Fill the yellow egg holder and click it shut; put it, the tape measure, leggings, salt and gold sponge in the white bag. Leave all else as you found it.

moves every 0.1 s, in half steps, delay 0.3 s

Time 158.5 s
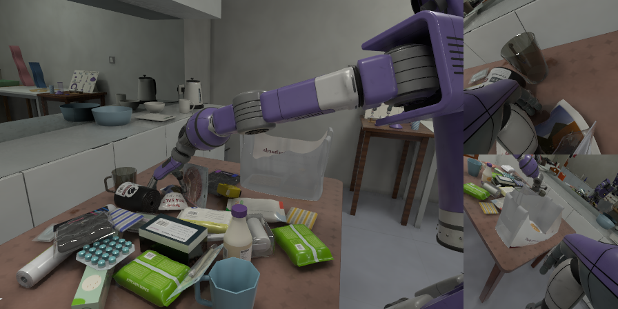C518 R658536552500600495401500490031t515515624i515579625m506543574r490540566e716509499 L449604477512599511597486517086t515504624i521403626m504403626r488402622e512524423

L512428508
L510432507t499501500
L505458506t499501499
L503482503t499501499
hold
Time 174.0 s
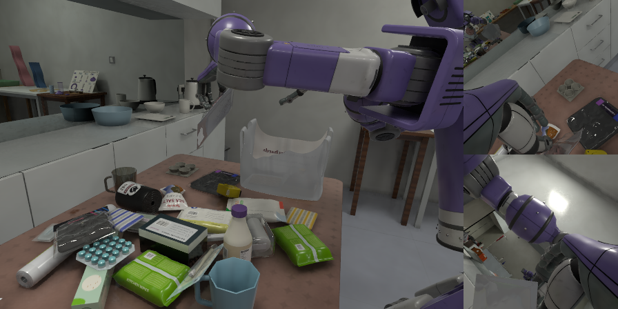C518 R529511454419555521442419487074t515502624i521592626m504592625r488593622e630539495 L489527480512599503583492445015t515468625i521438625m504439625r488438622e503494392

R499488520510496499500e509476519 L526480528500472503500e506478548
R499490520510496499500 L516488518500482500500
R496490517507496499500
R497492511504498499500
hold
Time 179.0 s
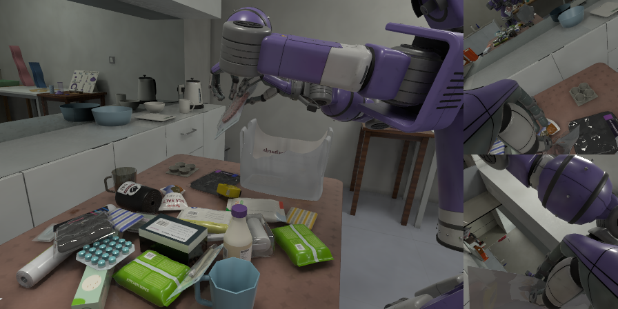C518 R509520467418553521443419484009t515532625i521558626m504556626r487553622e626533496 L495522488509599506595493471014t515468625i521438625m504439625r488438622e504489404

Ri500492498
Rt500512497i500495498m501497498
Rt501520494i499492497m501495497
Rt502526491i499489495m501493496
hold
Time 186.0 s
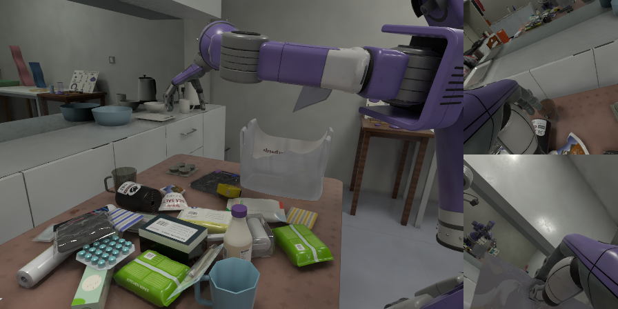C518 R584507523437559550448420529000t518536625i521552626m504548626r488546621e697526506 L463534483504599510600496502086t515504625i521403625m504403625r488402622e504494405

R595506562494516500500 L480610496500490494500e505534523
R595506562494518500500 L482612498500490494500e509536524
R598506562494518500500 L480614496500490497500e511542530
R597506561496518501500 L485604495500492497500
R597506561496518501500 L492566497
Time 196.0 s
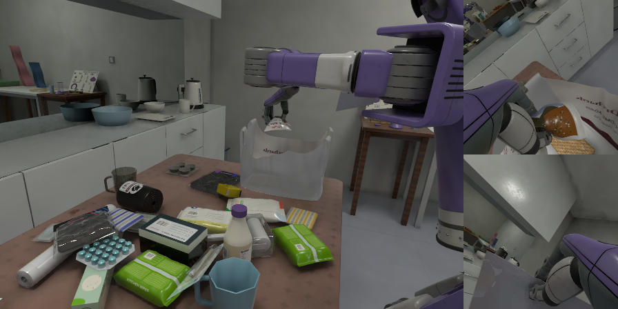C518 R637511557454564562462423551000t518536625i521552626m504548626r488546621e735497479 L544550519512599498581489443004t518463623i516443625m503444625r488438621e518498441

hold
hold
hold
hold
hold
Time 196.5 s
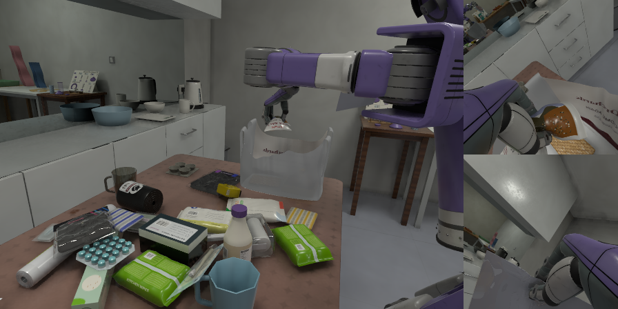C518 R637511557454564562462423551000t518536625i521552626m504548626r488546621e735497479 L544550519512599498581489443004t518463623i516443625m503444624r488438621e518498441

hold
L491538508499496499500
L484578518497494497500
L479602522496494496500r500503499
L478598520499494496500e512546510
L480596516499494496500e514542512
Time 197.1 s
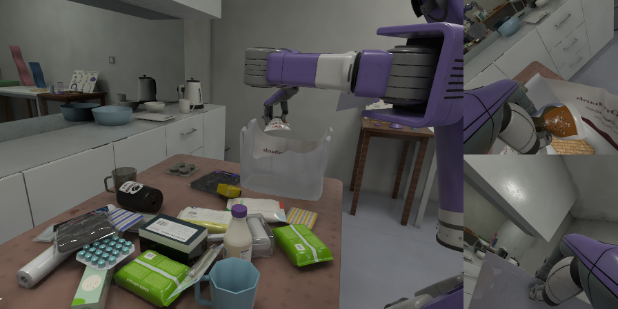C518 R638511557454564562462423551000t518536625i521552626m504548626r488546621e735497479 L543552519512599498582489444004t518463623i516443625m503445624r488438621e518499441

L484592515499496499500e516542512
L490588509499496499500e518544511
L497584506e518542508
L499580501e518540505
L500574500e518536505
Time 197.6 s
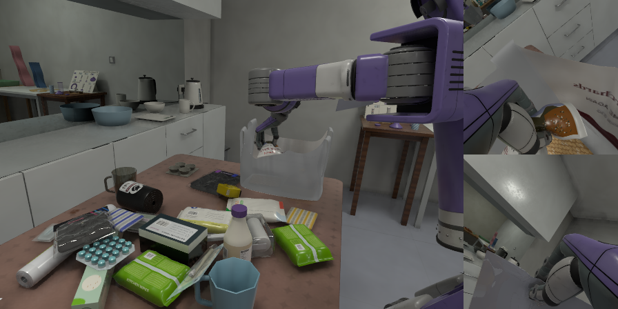C518 R637511557454564562462423551000t518536625i521552626m504548626r488546621e735497479 L538581525516599496584484448004t518463623i516443625m503445624r488439621e523514445

L500556500e514528503
L500546500t501472487m501509496e513524502
L500522500t499486495i504509497m501498500r500494501e506510500
Lt497515502i504485502m500477502r500481502
Lt497536502i504467501m501467501r500475502
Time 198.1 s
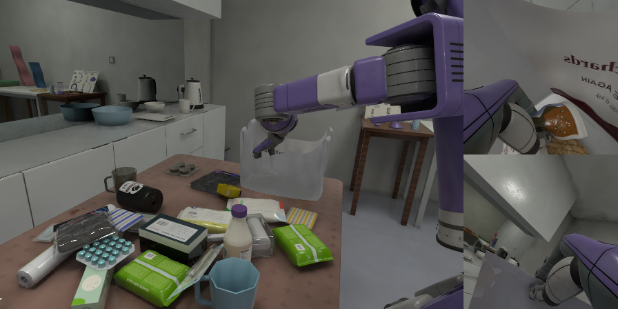C518 R637511558454564562462423551000t518536625i521552626m504548626r488546621e735497479 L538600525516599496584484449004t518463623i516443625m503445624r488439621e527523446

Lt498535500i503468498m501474499r500474499
Lt499527497i502476497m501480498
Lt500512498i501492499m500491499
Lt500500499i500501500m500497499r500498499
Lt500495501
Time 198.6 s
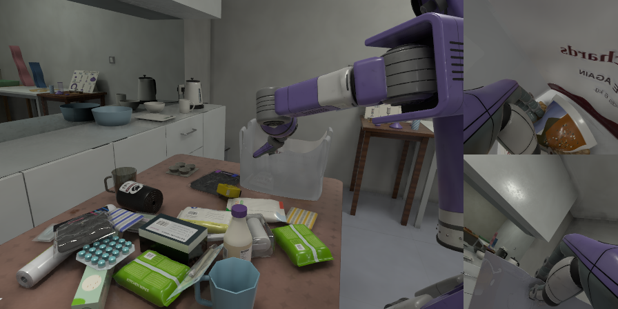C518 R638511557454564562462423551000t518536625i521552626m504548626r488546621e735497479 L538601525516599496585484449076t515499625i521407626m504410626r488408623e528523447

Lm500501500
hold
hold
hold
hold
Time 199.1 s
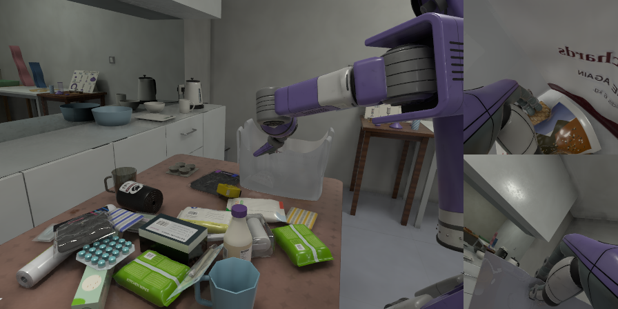C518 R638511557454564562462423551000t518536625i521552626m504548626r488546621e735497479 L538602525516599496585484449083t515502624i521405625m504404625r488404621e528523447

L500502500
L500504500
hold
hold
hold
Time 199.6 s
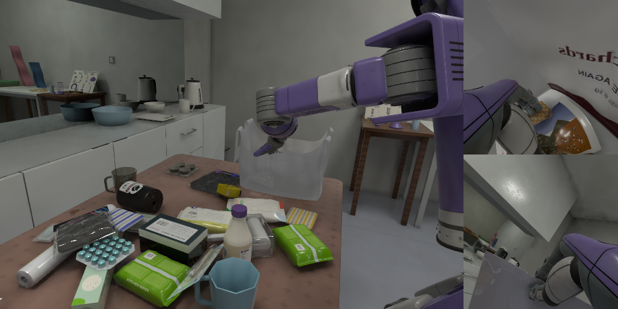C518 R638511557454564562462423551000t518536625i521552626m504548626r488546621e735497479 L538602525516599496585484449082t515502625i521405625m504405625r488404621e528524447

hold
hold
hold
L500472500
L499442499
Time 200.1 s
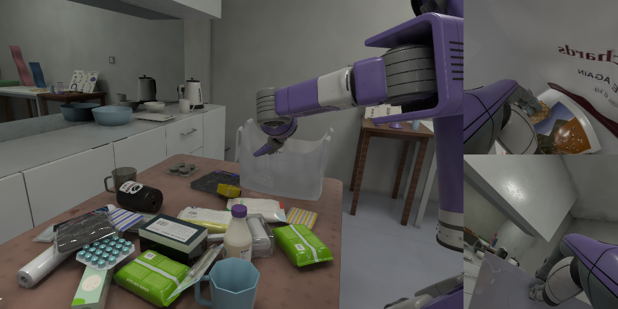C518 R638511557454564562462423551000t518536625i521552626m504548626r488546621e735497479 L538602525516599496585484449082t515502625i521405625m504405625r488404621e528524447

L495416494501502499500
L492406486e464448476
L490396480500504500500e464442476
L490394477500504500500e467444473
L487398474501504499500e467448468
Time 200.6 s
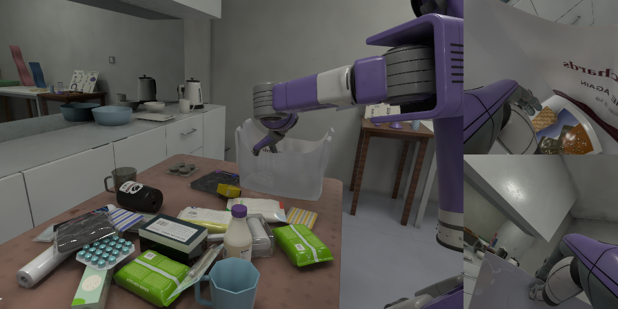C518 R638511557454564562462423551000t518536625i521552626m504548626r488546621e735497479 L538592524517599497584484449082t515502625i521405625m504405625r488404621e524519445

L482404465501504499500t500503500i500497500m500497500r500497500
L474418448502506496500i500496500m500496500
L465430432502510496500
L457454415503510497500t500501500
L453474407504512496500
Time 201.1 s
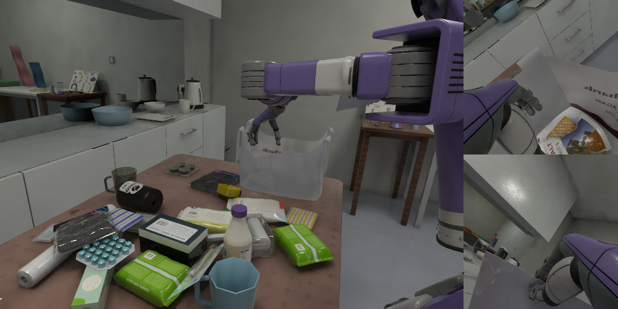C518 R638511557454564562462423551000t518536625i521552626m504548626r488546621e735497479 L534563517517599498582485445086t515504625i521403625m504403625r488402621e513504433

L452488403503512494500
L450496405503512494500e477494377
L446508411504514496500e488496381
L438522418506516495500e498502382
L435542441506518492500
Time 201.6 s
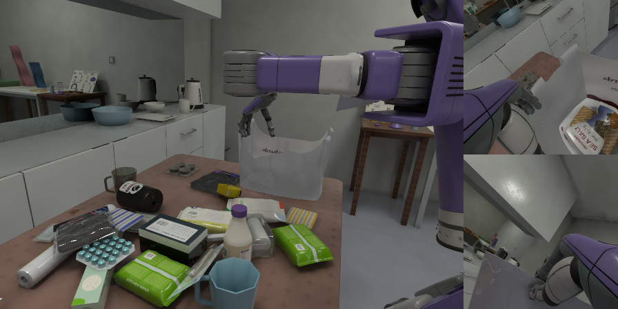C518 R637511557454564562462423551000t518536625i521552626m504548626r488546621e735497479 L524554496520598500576485437089t515505624i521401625m504401625r488401621e505501410

L431562463506518492500
L431578487506518492500
L435584506506518492500
L438588516507520493500
L443580517506518495500
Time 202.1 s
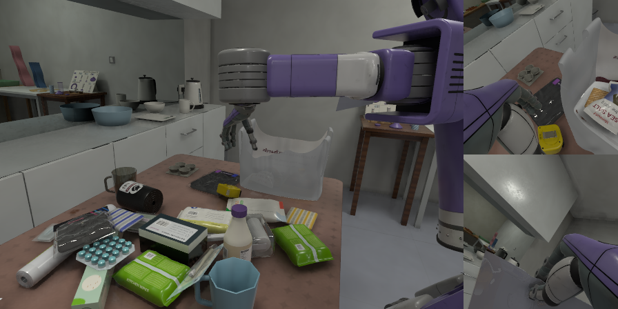C518 R638511557454564562462423551000t518536625i521552626m504548626r488546621e735497479 L506564478526597502564484425089t515505624i521401625m504401625r488401621e504503383

L463552513504510496500
L486522505
L499502501501500501500
L503500500
hold
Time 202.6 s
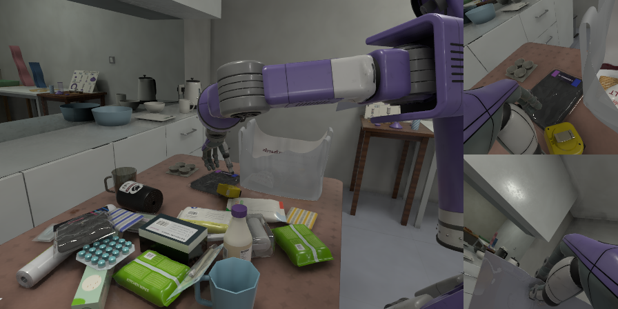C518 R637511557454564562462423551000t518536625i521552626m504548626r488546621e735497479 L494582481532595502552484416089t515505624i521401625m504401625r488401621e504508389

hold
hold
hold
hold
hold
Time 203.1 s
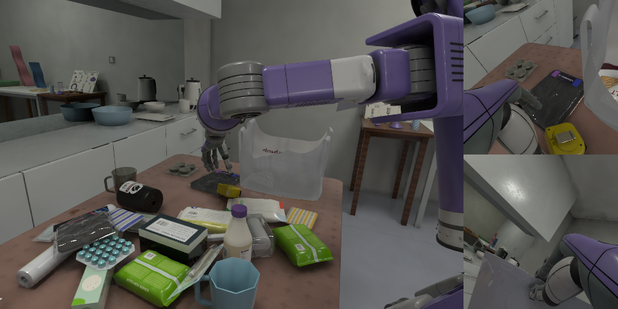C518 R637511557454564562462423551000t518536625i521552626m504548626r488546621e735497479 L494582481531595503552485416089t515505624i521401625m504401625r488401621e504509389

hold
hold
hold
hold
hold
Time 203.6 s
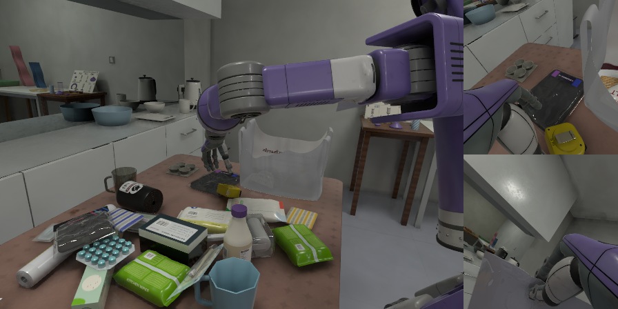C518 R637511557454564562462423551000t518536625i521552626m504548626r488546621e735497479 L494582481531595503552485416089t515505624i521401625m504401625r488401621e504509389

hold
hold
hold
hold
hold
hold
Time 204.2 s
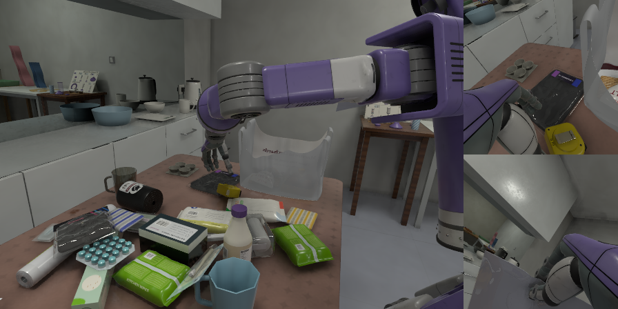C518 R638511557454564562462423551000t518536625i521552626m504548626r488546621e735497479 L494582481531595503552485416089t515505624i521401625m504401625r488401621e504509389

hold
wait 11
L519532509
L538564517e502520528
L538578514e501522534
L522568509
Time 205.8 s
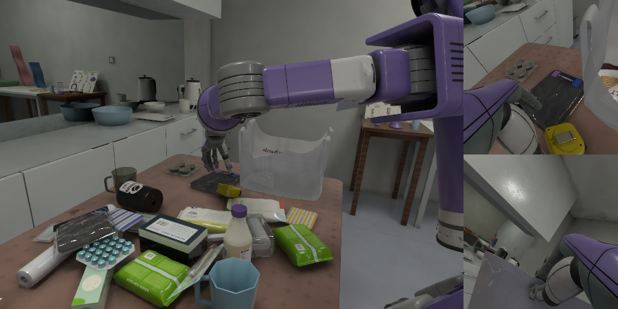C518 R638511557454564562462423551000t518536625i521552626m504548626r488546621e735497479 L494583481531595503552485416089t515505624i521401625m504401625r488401621e504509390

L514556503500498500500
L508542500
L504524499
hold
hold
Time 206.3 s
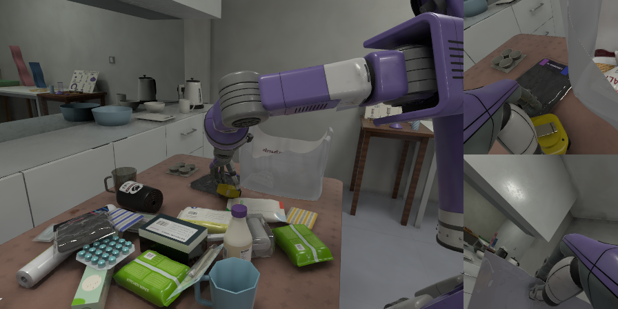C518 R638511557454564562462423551000t518536625i521552626m504548626r488546621e735497479 L501599484531595503553485416089t515505624i521401625m504401625r488401621e505514396

Lt500498500i500503500m500503500r500504500
L500502500t500492500i500509500m500508500r500509500
Lt500489500i500512500m500512500r500513500
Lt500489500i500499500m500512500r499513500
Lt500490500m500512500r499513500
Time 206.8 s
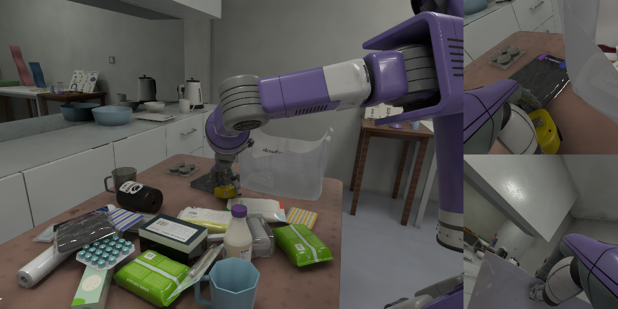C518 R638511557454564562462423551000t518536625i521552626m504548626r488546621e735497479 L501602484531595503553485417086t515504625i521403625m504403625r488404621e505516397

Lt500501500i500501500m499500500r500501500
Lt500490500i499512500m500501499r501502500
Lt500478499i499517500m500504499r501503500
Lt501470496i500517499m501508499
Lt501469496i500517499m500509499
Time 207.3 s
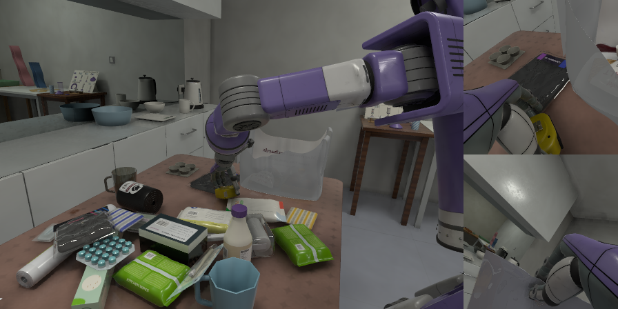C518 R637511557454564562462423551000t518536625i521552626m504548626r488546621e735497479 L501602484531595503553485416070t516496625i521409625m504413626r487414621e505516397

Lm500510499
Li499517499
hold
hold
L496478498
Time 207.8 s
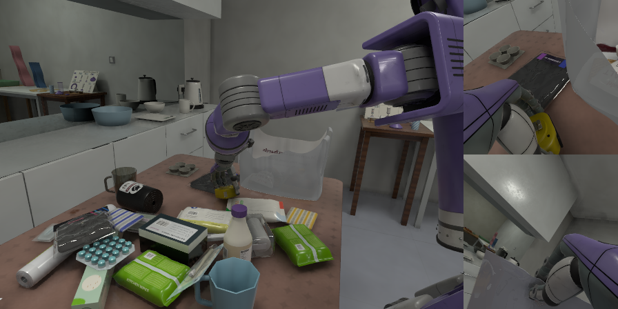C518 R637511557454564562462423551000t518536625i521552626m504548626r488546621e735497479 L501602484531595502553485417064t516493625i521414625m504414625r487414622e505516397

L490452498
L479422495
L472404490
L468392489500502500500
L472390488500504500500
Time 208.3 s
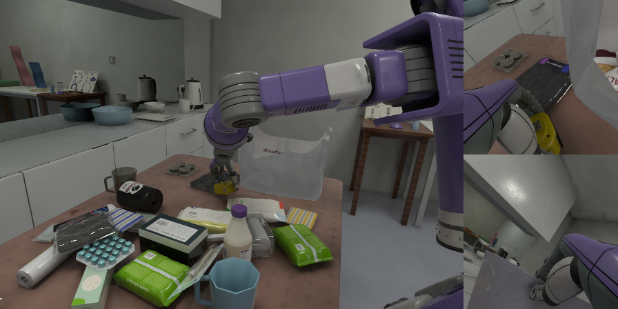C518 R637511557454564562462423551000t518536625i521552626m504548626r488546621e735497479 L500596483531595503553485417064t516493625i521414625m503414625r487414622e504514395

L482390492500508500500e500464473
L495392494501512499500e499466484
L518396499501518499500
L543408499501526499500
L572434502503532500500
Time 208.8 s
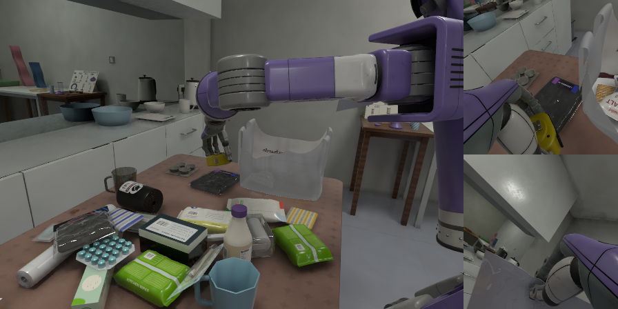C518 R637510557454564562462423551000t518536625i521552626m504548626r488546621e735497479 L494565481531595502549486414064t516493625i521414625m503414625r487414622e504503386

L592462502503536500500
L603484509503538500500
L601496518501538499500
L589500538503538497500
L578502556503538497500e497502573
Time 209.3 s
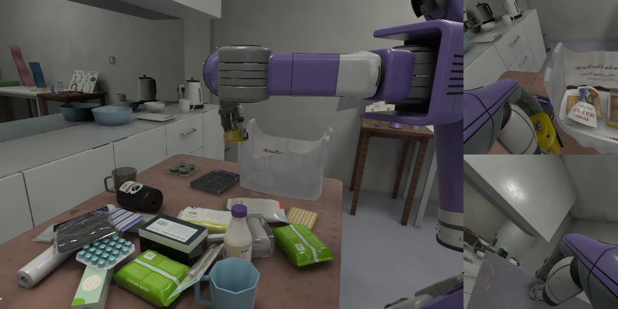C518 R637511557454564562462423551000t518536625i521552626m504548625r488546621e735497479 L510551481531595496526488404064t516493625i521414625m503414625r487414622e504501384

L563504575503538497500e500502592
L556504587504538499500
L547506595503536497500
L540504602504536499500
L538506606504536499500
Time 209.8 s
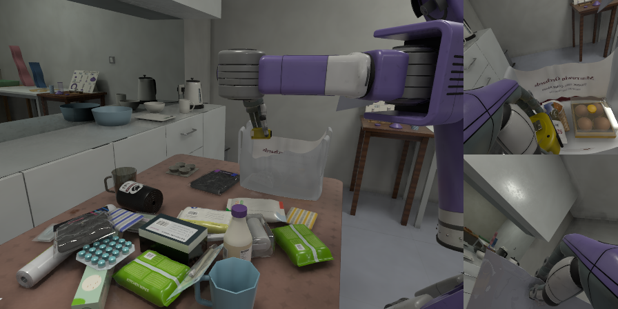C518 R637511557455564562462423551000t518536625i521553626m504548625r488546621e735497479 L530551494529595488491490401064t516493625i521414625m503414625r487414622e503501399

L536506598504532499500
L523504560503520500500
L508500523
L497498500501500501500
hold
